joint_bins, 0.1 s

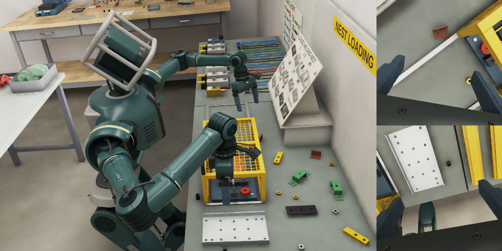R joints 100 64 -77 110 -78 109 -131, 400 -301 264, 0 0 -100, 0 -100 0, 110. L joints 83 73 -77 98 95 -82 -20, 475 367 161, 17 -20 -96, -72 -70 2, 98. Torso joints 383. Base. Camera 457 -1114 986, -15 84 -52, 99 11 -11

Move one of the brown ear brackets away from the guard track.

128 128 128 128 128 128 128 255 125 128 129 124 132 132 112 170 128 128 128 128
